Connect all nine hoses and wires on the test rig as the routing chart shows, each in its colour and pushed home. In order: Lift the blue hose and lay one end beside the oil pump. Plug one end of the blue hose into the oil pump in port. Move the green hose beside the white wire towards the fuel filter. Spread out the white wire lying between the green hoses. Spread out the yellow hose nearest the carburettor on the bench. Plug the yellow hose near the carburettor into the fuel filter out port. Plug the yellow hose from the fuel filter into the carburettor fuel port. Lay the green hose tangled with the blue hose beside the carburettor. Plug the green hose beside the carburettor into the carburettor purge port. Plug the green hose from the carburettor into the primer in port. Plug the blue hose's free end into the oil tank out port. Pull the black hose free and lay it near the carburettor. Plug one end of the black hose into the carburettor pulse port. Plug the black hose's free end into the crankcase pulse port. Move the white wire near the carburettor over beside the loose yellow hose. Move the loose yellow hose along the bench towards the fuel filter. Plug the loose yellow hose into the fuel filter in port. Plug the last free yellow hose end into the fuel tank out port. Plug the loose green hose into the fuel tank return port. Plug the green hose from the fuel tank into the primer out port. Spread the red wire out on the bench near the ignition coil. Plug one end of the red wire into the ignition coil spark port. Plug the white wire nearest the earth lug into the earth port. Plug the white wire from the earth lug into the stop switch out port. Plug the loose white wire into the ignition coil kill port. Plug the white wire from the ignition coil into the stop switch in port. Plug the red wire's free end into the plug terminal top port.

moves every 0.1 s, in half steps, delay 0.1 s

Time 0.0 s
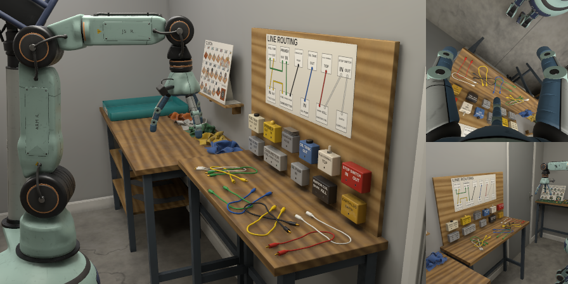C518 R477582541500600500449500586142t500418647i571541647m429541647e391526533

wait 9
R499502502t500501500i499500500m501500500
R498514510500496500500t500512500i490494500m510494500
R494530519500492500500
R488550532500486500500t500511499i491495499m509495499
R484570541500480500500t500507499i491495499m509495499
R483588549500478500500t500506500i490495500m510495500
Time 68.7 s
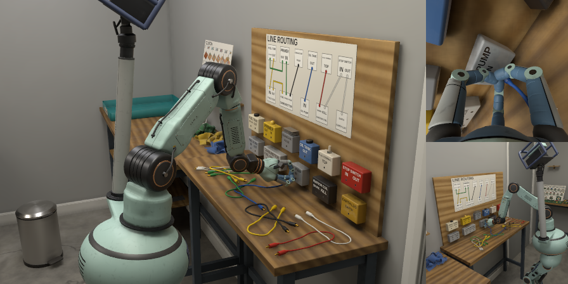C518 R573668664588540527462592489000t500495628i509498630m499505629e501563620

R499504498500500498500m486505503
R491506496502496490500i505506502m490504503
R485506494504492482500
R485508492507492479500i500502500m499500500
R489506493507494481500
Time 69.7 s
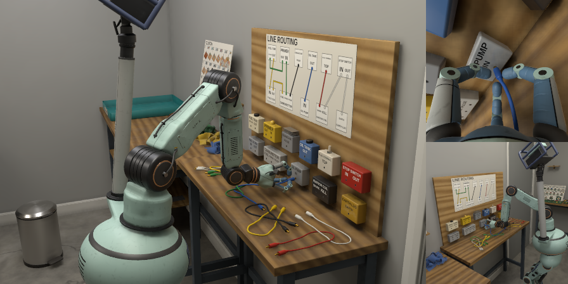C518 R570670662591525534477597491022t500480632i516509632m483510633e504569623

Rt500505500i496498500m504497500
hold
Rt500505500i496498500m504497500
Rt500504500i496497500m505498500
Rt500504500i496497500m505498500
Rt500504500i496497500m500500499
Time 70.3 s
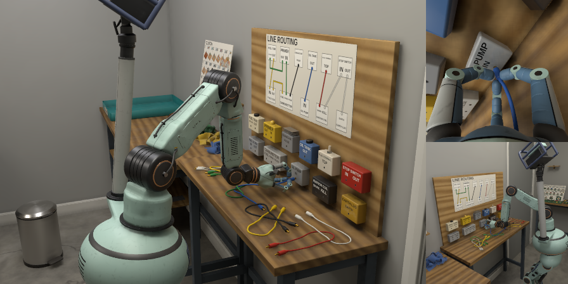C518 R570670662591525534477597491011t500487632i512507633m488507633e504569623

Rt500504500i500500499m500501499
Rt500504500m499501499
Rt500504500
Rt500505500i501501500
Rt500503498i494497497m506496496
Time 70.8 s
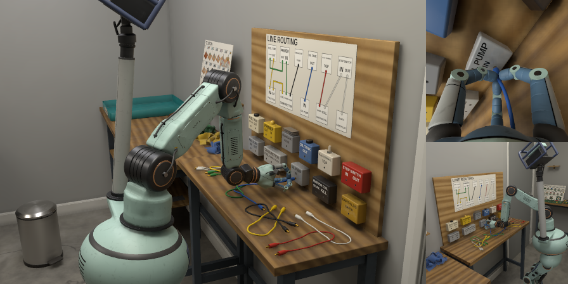C518 R570670662591525534477597491007t500493633i512506632m487508633e504569623

Rt500506494i488493492m512493491
Rt500506493i487493491m514492490
R501498502t500508493i485493489m516491488
R505498503t500509494i486493489m515492489
R508496502t500509494i485492489m513492489
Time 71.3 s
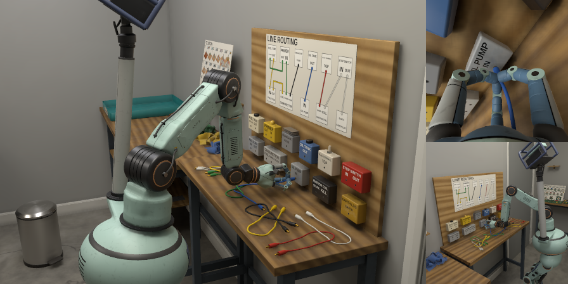C518 R570670662591525534477597491000t500496629i508504630m492505630e504569623

R510496502t500501503i498500503m497501503
R511498505t500501503i498499503
R513500507t500502502
R512502509t500503501i496498501
R513504507
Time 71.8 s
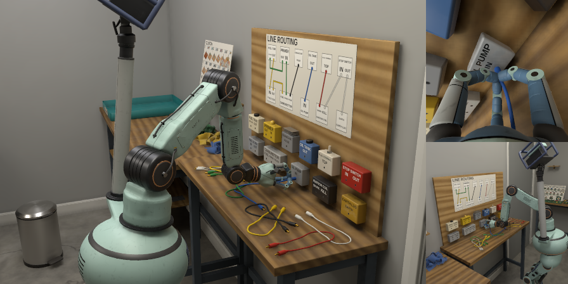C518 R570669662591525534477597491001t500497632i508505632m489507633e504569623

R511506505t500500501
R514506503t500499500
R516504502i495497500
R516500502
R516496504t500502499i496498498m504498498
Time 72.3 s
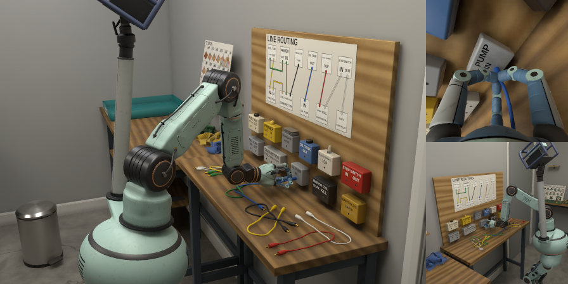C518 R571669662591525534477597491001t500496632i508505632m489506633e504569623

R515496508t500503498i495497497m506497497
R513500507t500504498i495496496m507497496
R511502507t500504498i494495496m507496496
R502502500500500500500t500503498
Rt500502499i495496498m504497498
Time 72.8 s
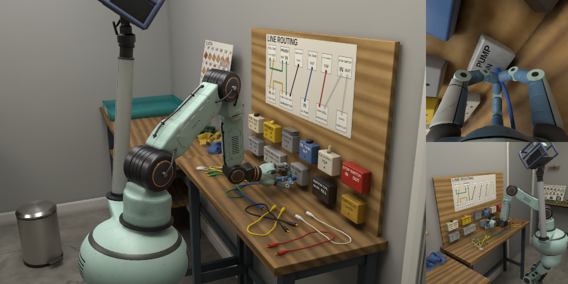C518 R571669662591525534477597491000t500497631i508506631m490506631e504569622

hold
hold
hold
R500502500
R496502499
R497502497t500503498i494496497
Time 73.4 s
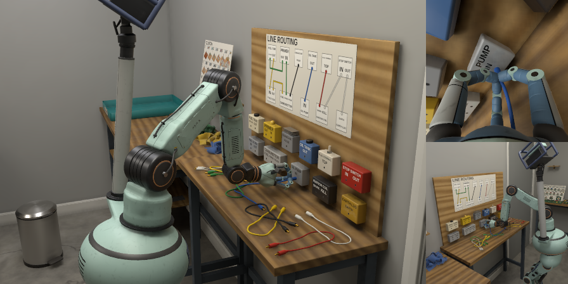C518 R571669662591525534477597491000t500497631i508505632m490506632e504569623

hold
Ri494496496m505498497
R498500500t500505497i493496495m506497496
Ri492495494m507497495
Rt500506496m507496494
Ri490494493m508496494
Rt500507495i490494492m509496493
hold
R500500500t500501497i495497495m504498496
R500498500t500489501i505502498m496503499
R499486498t500482502i511506500m490506501
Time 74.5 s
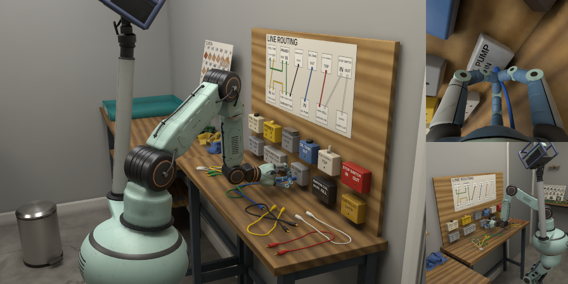C518 R571669662591525534477597491000t500496632i508504632m491505632e504569623

R493472496t500483503i512508501m490507501
R487462495499500504500t500490500i509506502
R485458494496500509500t500496499
R479460493493500519500
R470466489489500528500
